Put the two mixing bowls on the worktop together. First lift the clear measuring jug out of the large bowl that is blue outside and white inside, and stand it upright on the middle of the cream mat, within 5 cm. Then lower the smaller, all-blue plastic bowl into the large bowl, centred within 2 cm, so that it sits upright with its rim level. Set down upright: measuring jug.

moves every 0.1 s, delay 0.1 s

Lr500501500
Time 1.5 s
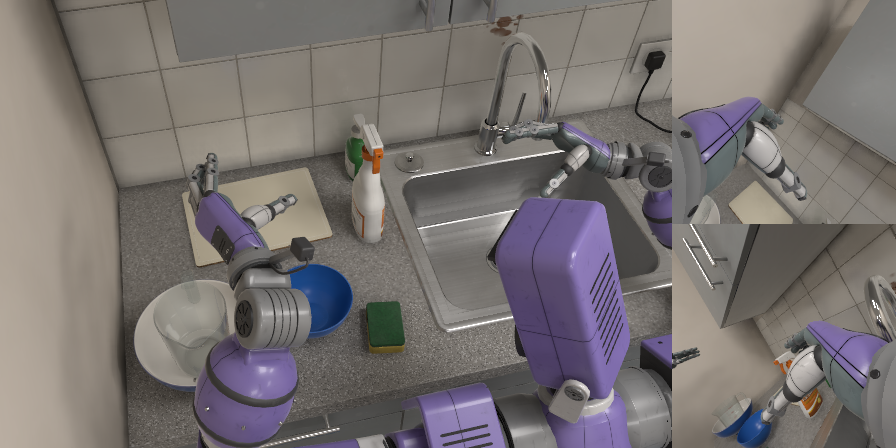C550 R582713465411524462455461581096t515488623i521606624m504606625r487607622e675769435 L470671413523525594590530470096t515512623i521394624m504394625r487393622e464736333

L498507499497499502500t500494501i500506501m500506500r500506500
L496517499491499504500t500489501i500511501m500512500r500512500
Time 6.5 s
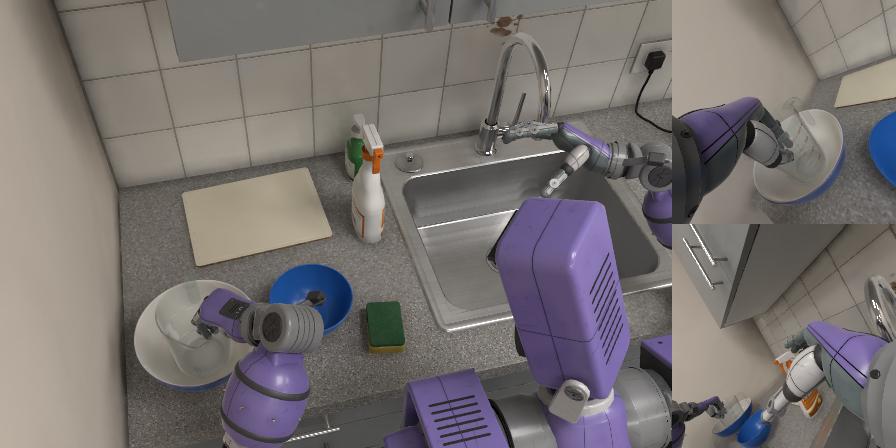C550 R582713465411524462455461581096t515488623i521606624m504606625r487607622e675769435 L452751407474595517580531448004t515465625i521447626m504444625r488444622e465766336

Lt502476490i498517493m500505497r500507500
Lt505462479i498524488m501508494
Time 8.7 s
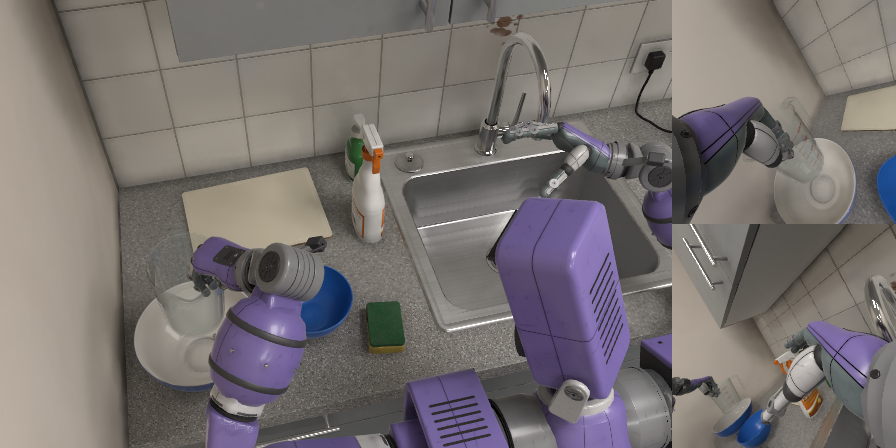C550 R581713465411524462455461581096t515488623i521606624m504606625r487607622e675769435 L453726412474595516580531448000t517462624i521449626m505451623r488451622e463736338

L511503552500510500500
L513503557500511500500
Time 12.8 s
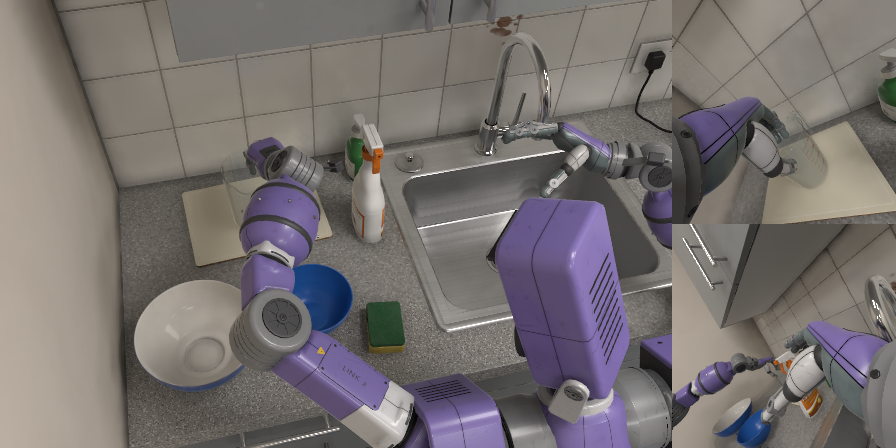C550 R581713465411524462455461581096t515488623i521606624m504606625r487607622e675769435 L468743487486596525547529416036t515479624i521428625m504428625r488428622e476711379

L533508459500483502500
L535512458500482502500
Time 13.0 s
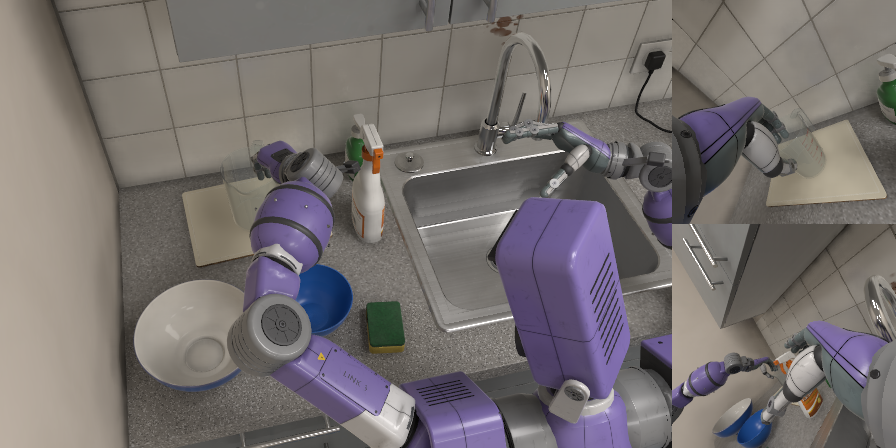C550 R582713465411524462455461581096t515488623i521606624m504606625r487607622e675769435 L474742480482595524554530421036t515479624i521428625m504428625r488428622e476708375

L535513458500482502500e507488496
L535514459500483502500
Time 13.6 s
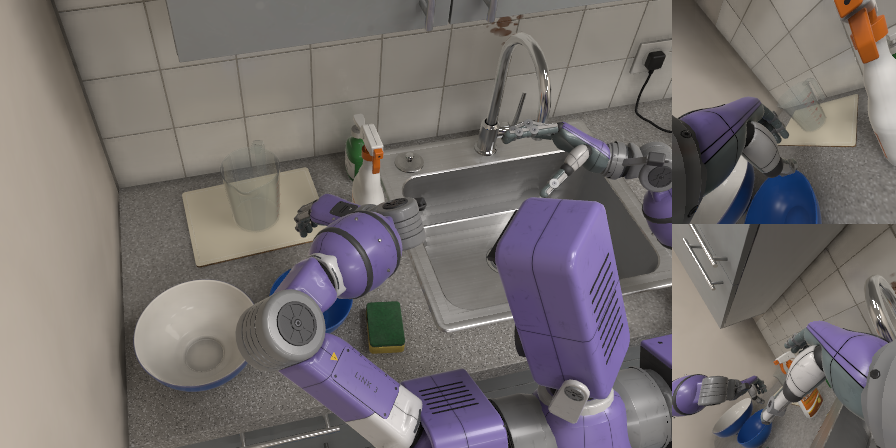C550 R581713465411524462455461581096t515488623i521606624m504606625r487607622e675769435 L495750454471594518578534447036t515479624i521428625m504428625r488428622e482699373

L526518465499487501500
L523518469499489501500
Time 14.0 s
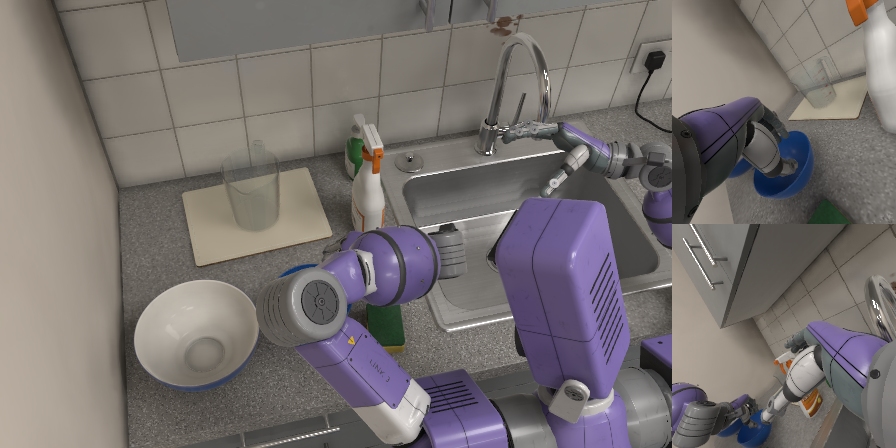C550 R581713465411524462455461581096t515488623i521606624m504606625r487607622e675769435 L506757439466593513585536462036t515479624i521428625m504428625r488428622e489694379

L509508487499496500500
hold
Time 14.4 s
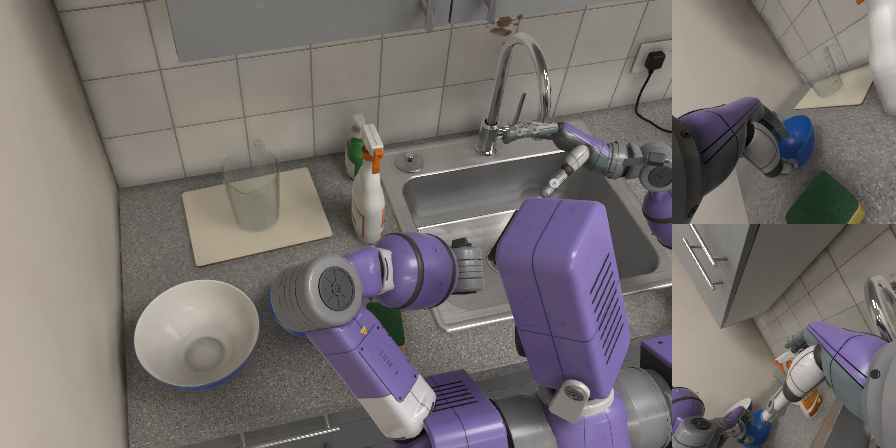C550 R582713465411524462455461581096t515488623i521606624m504606625r487607622e675769435 L510760433465593510587536468036t515479624i521428625m504428625r488428622e493693382

L497511501
L493520502
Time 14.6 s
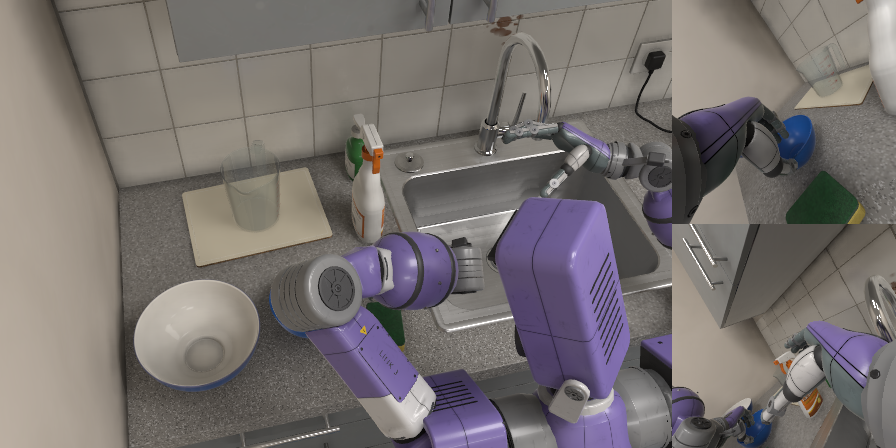C550 R582713465411524462455461581096t515488623i521606624m504606625r487607622e675769435 L510760433465593510587536468036t515479624i521428625m504428625r488428622e493693382

L492522503
L493519503e494512509
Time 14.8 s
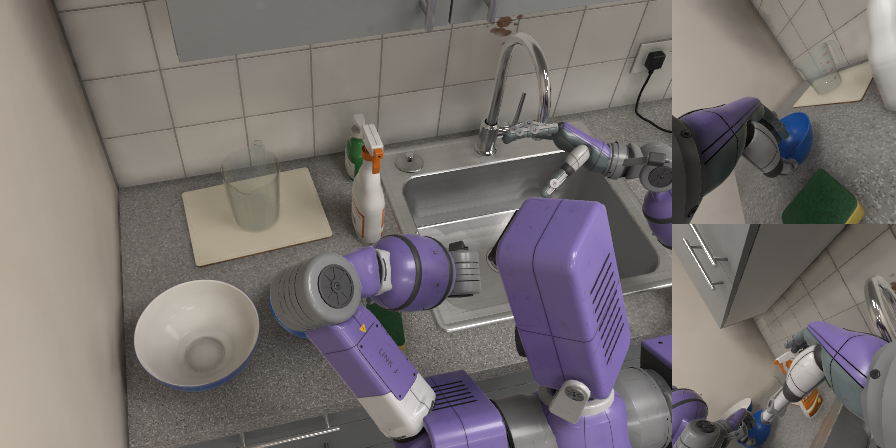C550 R582713465411524462455461581096t515488623i521606624m504606625r487607622e675769435 L509764433465593509587536468036t515479624i521428625m504428625r488428622e492694384

L495516502
L495513501
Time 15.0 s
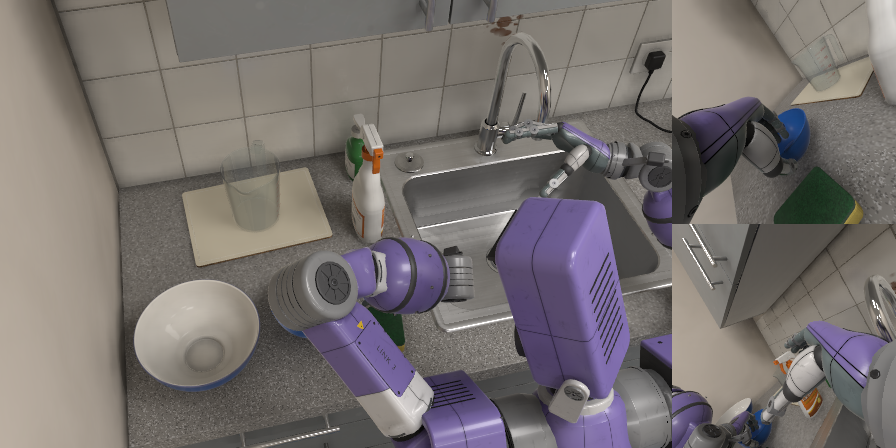C550 R581713465411524462455461581096t515488623i521606624m504606625r487607622e675769435 L507768434465593509587536468036t515479624i521428625m504428625r488428622e491697386

L497507501
hold
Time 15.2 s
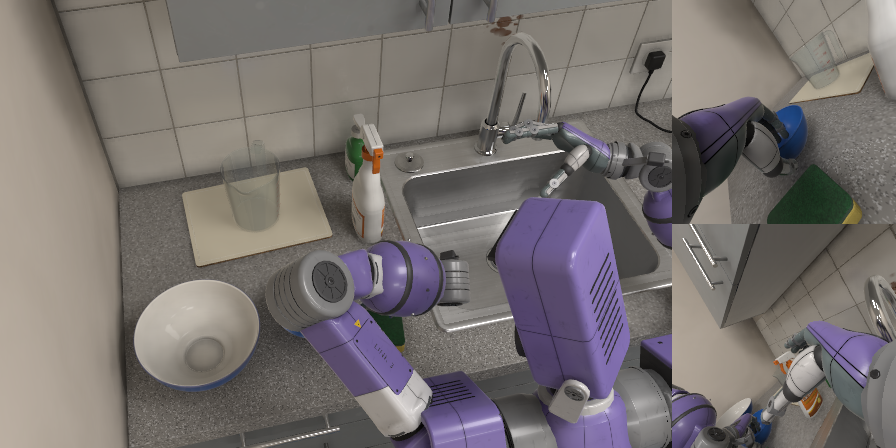C550 R581713465411524462455461581096t515488623i521606624m504606625r487607622e675769435 L506771434465593509587536468036t515479624i521428625m504428625r488428622e490698387

hold
Lt500498500i500502500m500502500r500503500
Lt500495500i500504500m500504500r500505500
Lm500504500r500505500
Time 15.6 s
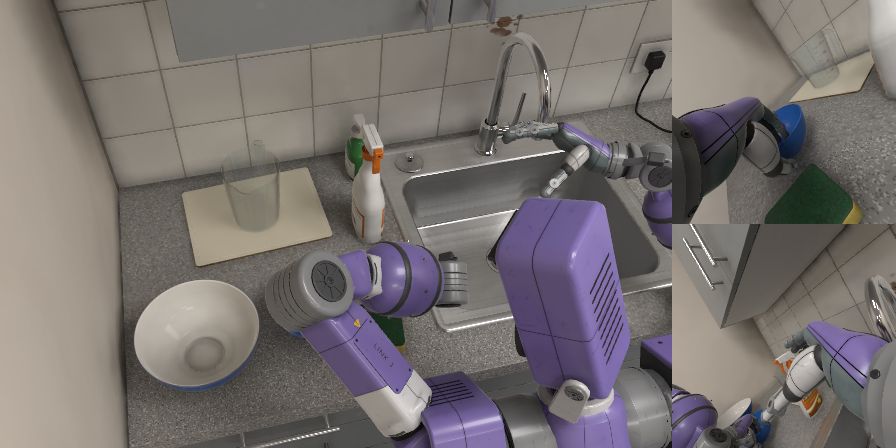C550 R582713465411524462455461581096t515488623i521606624m504606625r487607622e675769435 L506772434465593509587536468035t515479624i521428625m504428625r488428622e490699388

Lt500496500i500504500m500504500r500505500
Lt500497500i500504500m500504500r500505500
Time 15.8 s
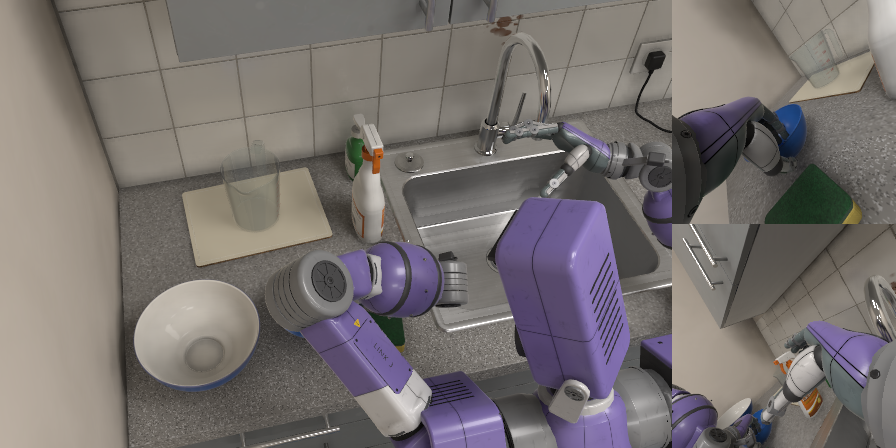C550 R582713465411524462455461581096t515488623i521606624m504606625r487607622e675769435 L506772434465593509587536468029t515475624i521431625m504431625r488432622e490699388

Lt500497500i500504500m500504500r500505500
Lt500497500i500504500m500504500r500505500
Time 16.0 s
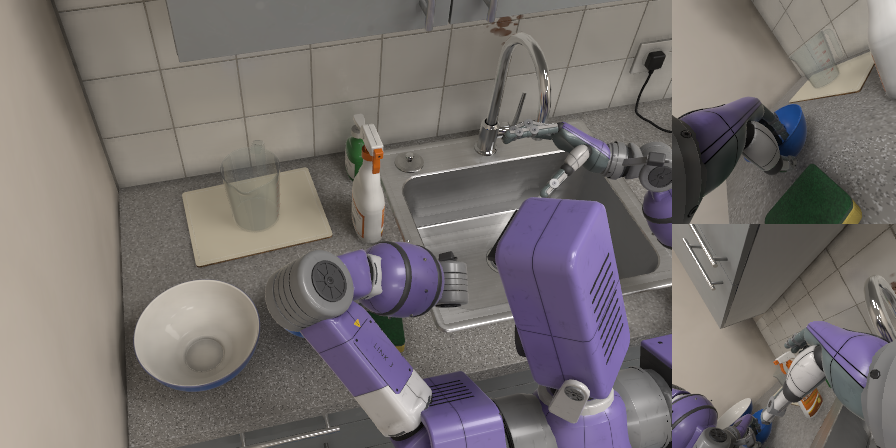C550 R582713465411524462455461581096t515488623i521606624m504606625r487607622e675769435 L506772434465593510587536468025t515473624i521433625m504433625r488435622e490699387

Lt500496500i500504500m500504500r500505500
Li500504500m500504500r500505500
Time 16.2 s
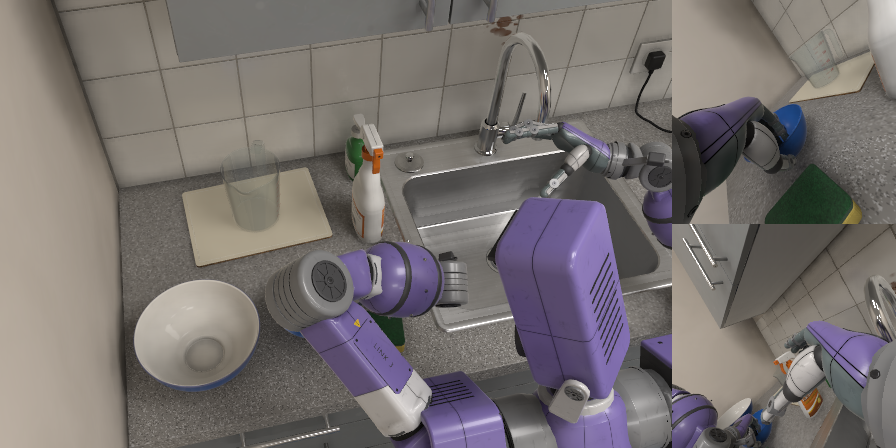C550 R582713465411524462455461581096t515488623i521606624m504606625r487607622e675769435 L506772434465593510587536468021t515472624i521436625m504436625r488438622e490699387

Lt499496500i500504500m500504500r500505500
Lt499496500i500504500m500504500r500505500
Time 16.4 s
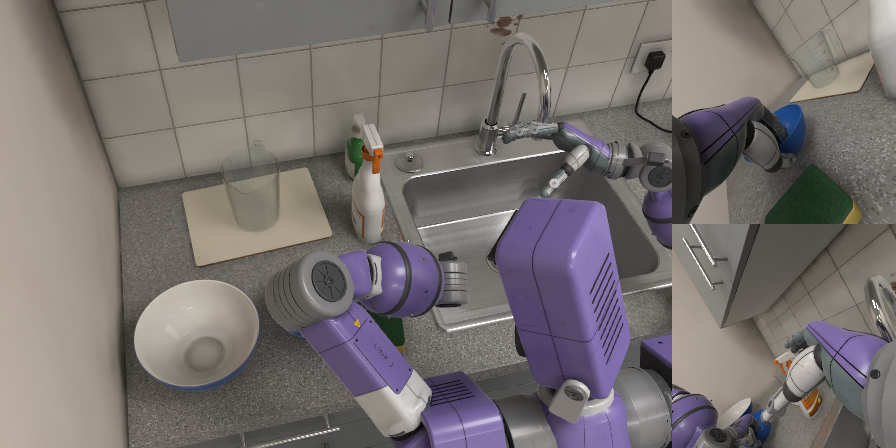C550 R582713465411524462455461581096t515488623i521606624m504606625r487607622e675769435 L506772434465593510587536468016t516469624i521438625m504438625r488441622e490699387

Lt500496500i500504500m500504500r500505500
Lt500496500i500504500m500504500r500505500
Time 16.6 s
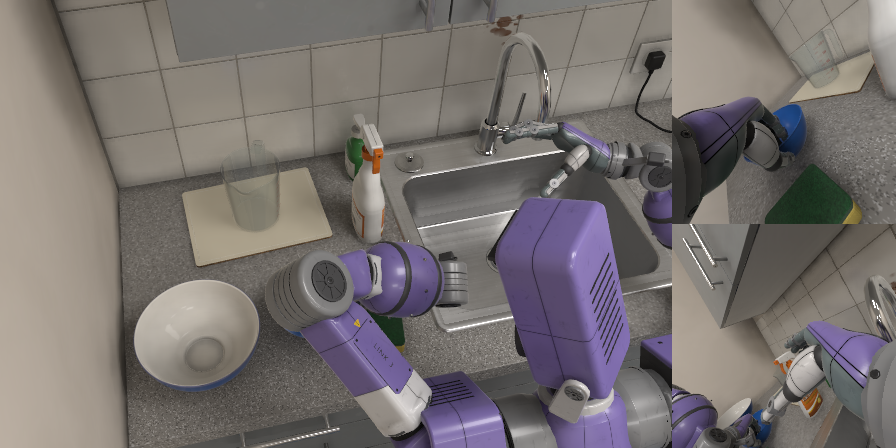C550 R582713465411524462455461581096t515488623i521606624m504606625r487607622e675769435 L506772434465593510587536468012t515467624i521440625m504441625r488444622e490699387

Lt500496500i500505500m500505500
Lt500496500i500505500m500505500
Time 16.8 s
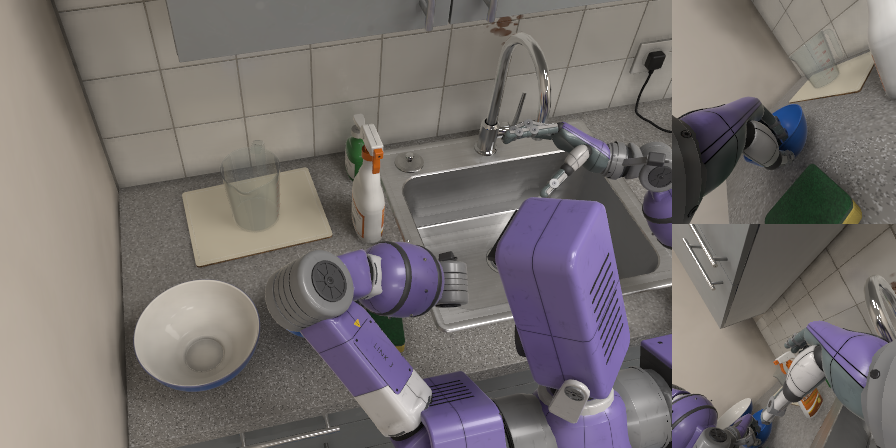C550 R582713465411524462455461581096t515488623i521606624m504606625r487607622e675769435 L506772434465593510587536468008t515466624i521442625m504443625r488446622e490699387

Lt500496500i500501500m500505500
Lt501492497i500505498m500501499r500502500
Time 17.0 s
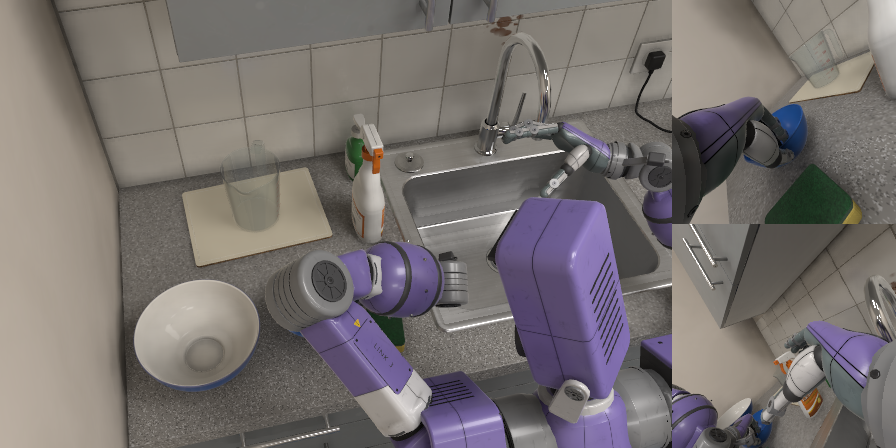C550 R582713465411524462455461581096t515488623i521606624m504606625r487607622e675769435 L506772434465593510587536468003t515464625i521444626m504446625r488449622e490699387

Lt503477490i499513494m500504497
Lt505464480i498522489m500508494
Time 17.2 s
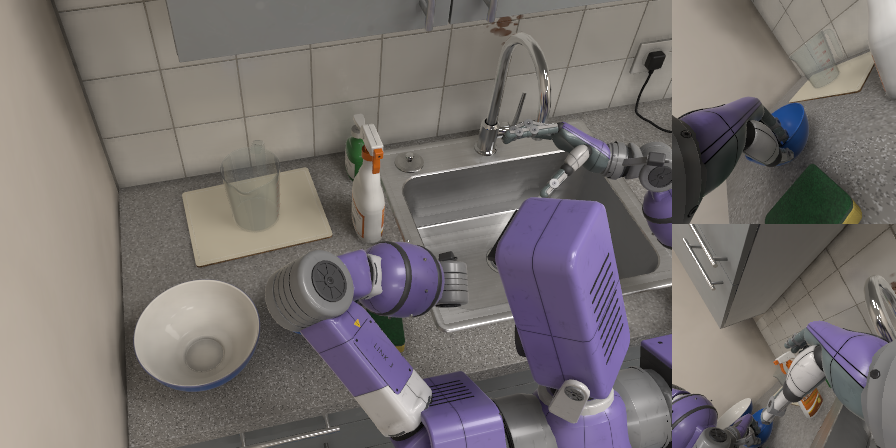C550 R582713465411524462455461581096t515488623i521606624m504606625r487607622e675769435 L506772434465593510587536468001t515463625i521445626m504448625r487449622e490699387

Lt505462478i498524488m501509495r501508496
Lm501510495
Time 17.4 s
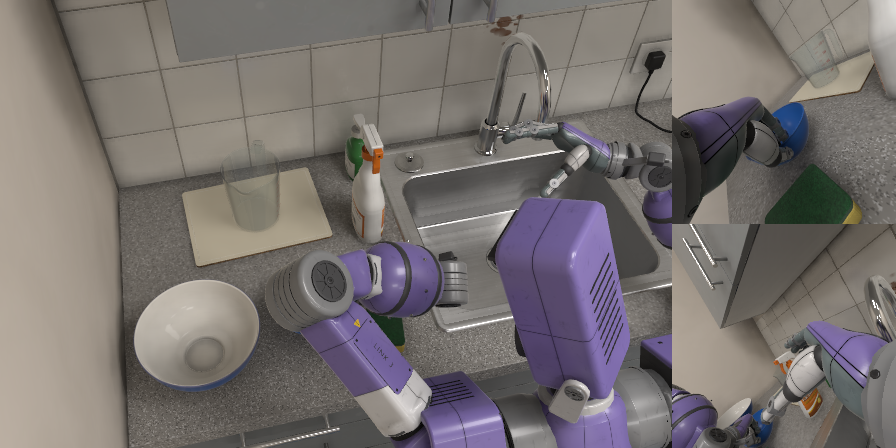C550 R582713465411524462455461581096t515488623i521606624m504606625r487607622e675769435 L506772434465593509587536468000t516460623i521445625m504449624r487449622e490699387

Li497525487r502509496
hold
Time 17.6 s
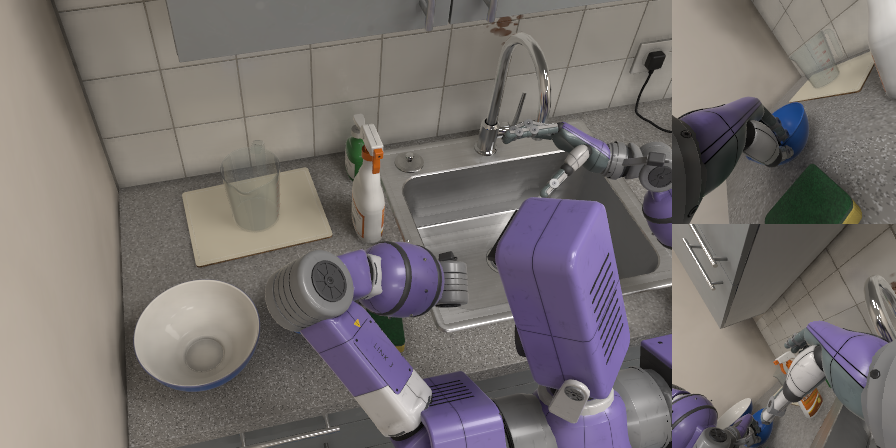C550 R582713465411524462455461581096t515488623i521606624m504606625r487607622e675769435 L506772434465593509587536468000t516460623i522446625m505449624r487450622e490699387

hold
L500491500
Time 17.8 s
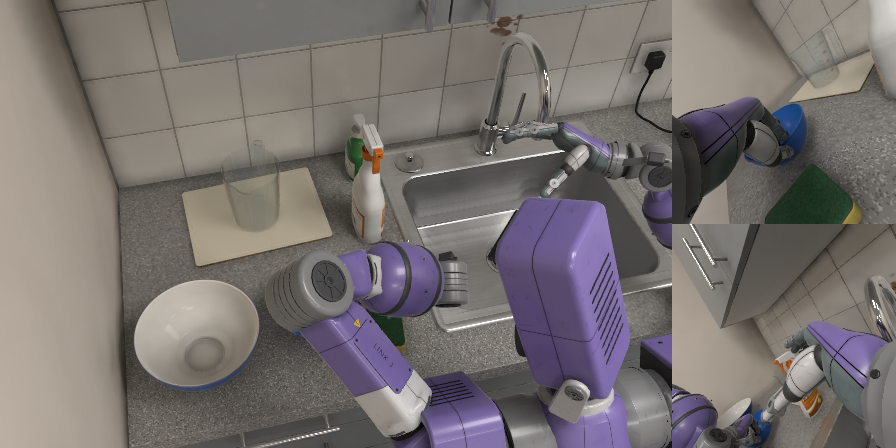C550 R582713465411524462455461581096t515488623i521606624m504606625r487607622e675769435 L506772434465593509587536468000t517460623i521446625m505450624r488451622e490699387

L501481501
L501470500
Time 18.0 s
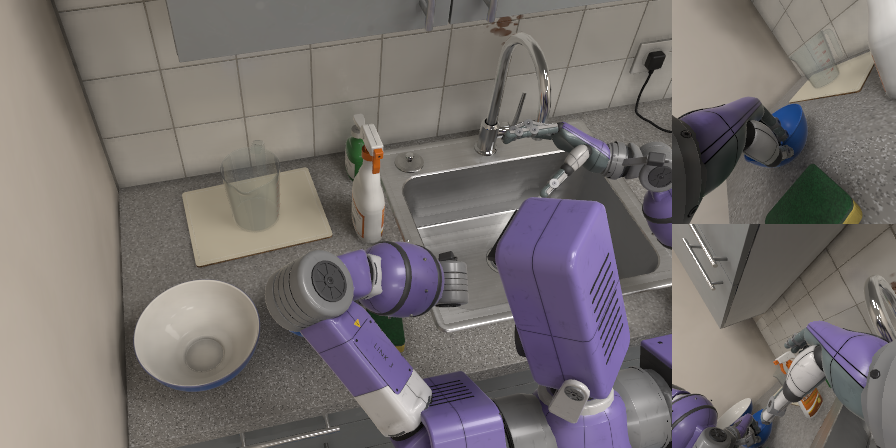C550 R581713465411524462455461581096t515488623i521606624m504606625r487607622e675769435 L506771434465593509587536468000t517460623i521446625m505450624r488451622e490698387

L499464499
L494460497500501500500t501465480i498526486m500507496r500505497
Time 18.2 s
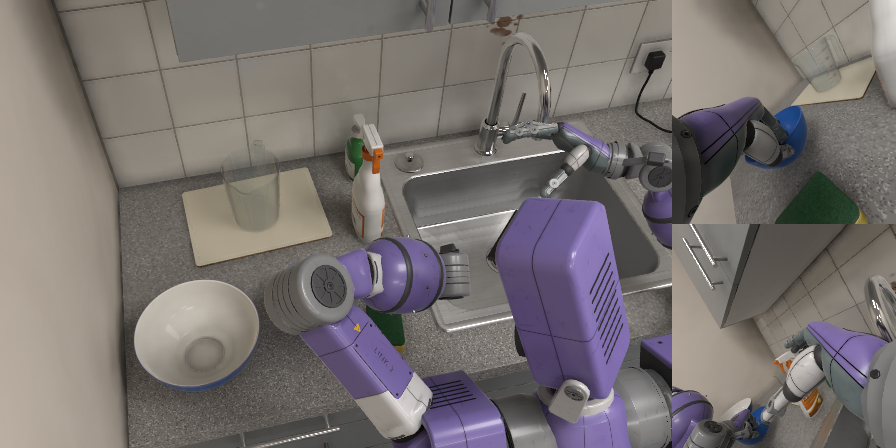C550 R582713465411524462455461581096t515488623i521606624m504606625r487607622e675769435 L506765434465593510588536468000t519459623i521445625m505450623r488452621e490696383

L490458495500502500500e487496467
L486462492500503500500
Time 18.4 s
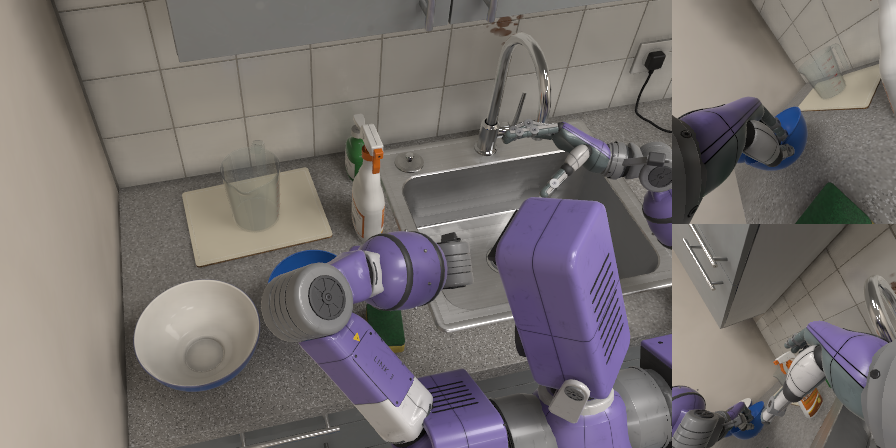C550 R582713465411524462455461581096t515488623i521606624m504606625r487607622e675769435 L505757434465593510587536467000t519458623i521445625m504450623r488452621e489693377

L484468492500504500500t500466480
L490482495
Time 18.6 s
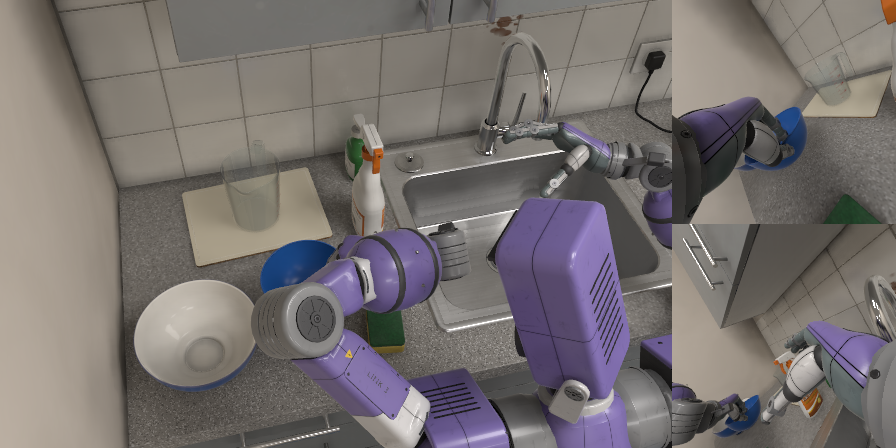C550 R582713465411524462455461581096t515488623i521606624m504606625r487607622e675769435 L502748432466593510587535465000t518458623i521445625m504450623r487452621e486694370

L496493498
hold
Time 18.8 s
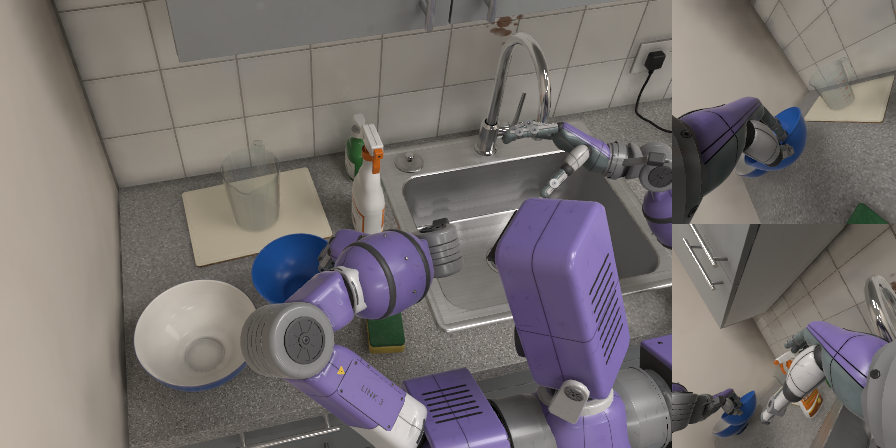C550 R581713465411524462455461581096t515488623i521606624m504606625r487607622e675769435 L500744431467594511586535463000t518458623i521445625m504450623r487452621e484694365

L500500501t499466480
hold
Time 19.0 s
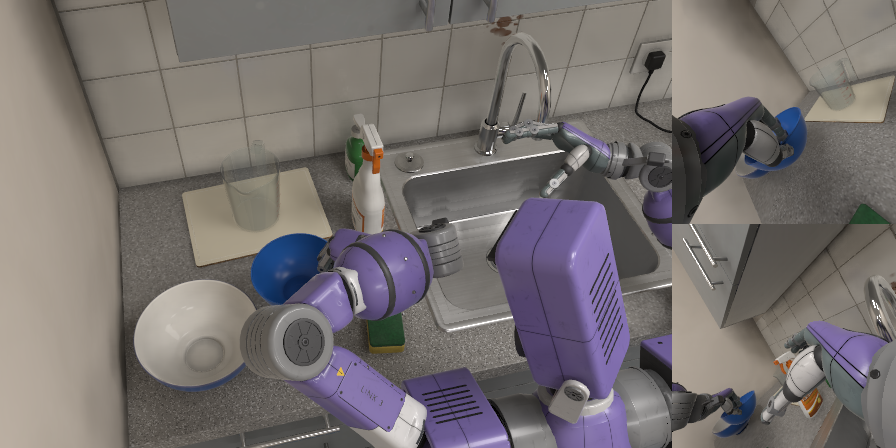C550 R582713465411524462455461581096t515488623i521606624m504606625r487607622e675769435 L500744431466593511586535463000t518458623i521445625m504450623r487452621e484694365

hold
L486499493500503500500e491504480
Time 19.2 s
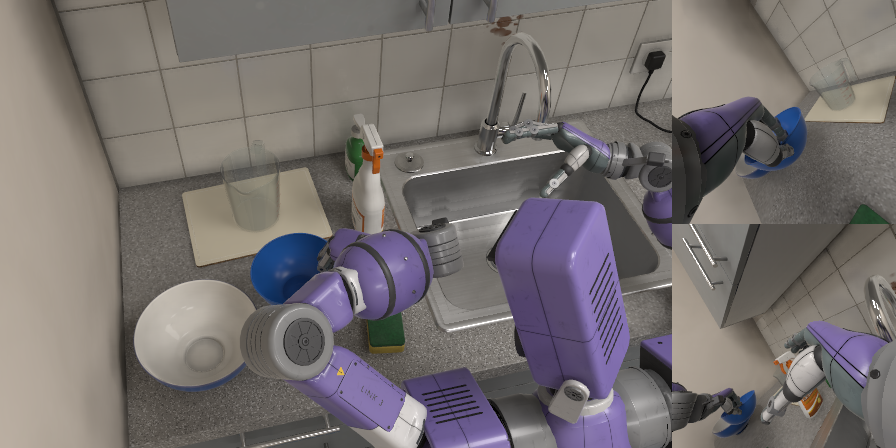C550 R581713465411524462455461581096t515488623i521606624m504606625r487607622e675769435 L500744431466593511586535463000t518458623i521445625m504450623r487452621e484694365

L470498485499506500500t498466480r502506497e481513460
L460498479498508499500e470531451
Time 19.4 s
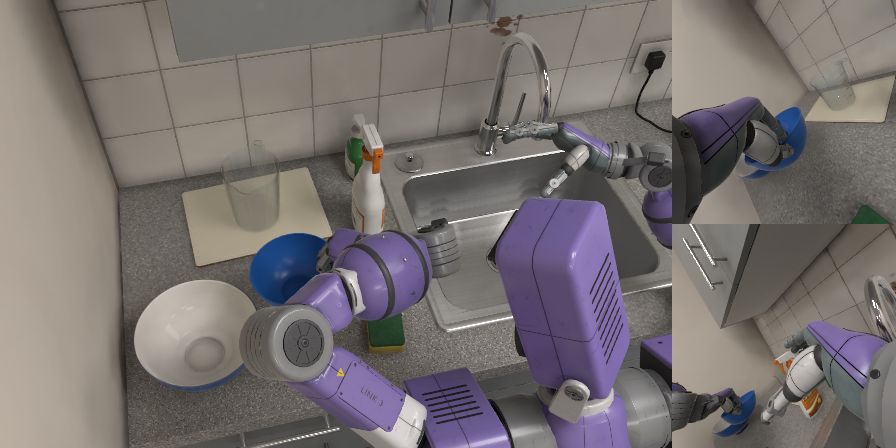C550 R582713465411524462455461581096t515488623i521606624m504606625r487607622e675769435 L498744430466593512585536462000t518458623i521445625m504450623r487452621e482695362

L456500477498508499500
L455500477498509499500
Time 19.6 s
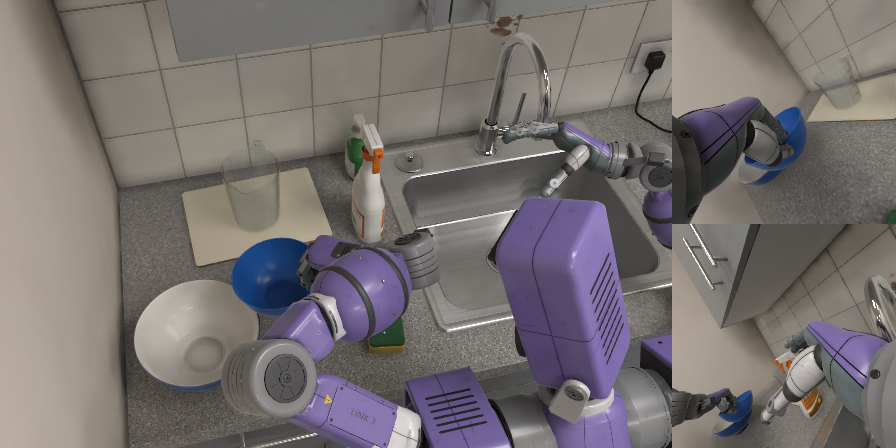C550 R582713465411524462455461581096t515488623i521606624m504606625r487607622e675769435 L490743426468594512583534457000t518458623i521445625m504450623r488452621e476700352

L454499476498509499500t497466481r501505497
L455498476498509500500
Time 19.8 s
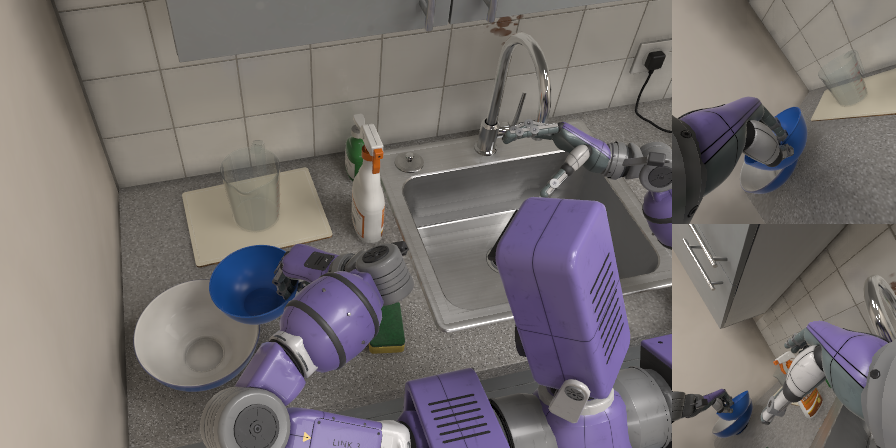C550 R582713465411524462455461581096t515488623i521606624m504606625r487607622e675769435 L480743421470594513581533451000t518458623i521445625m504450623r488452621e469715342

L454499476498509500500
L457507479497508499500e496586508
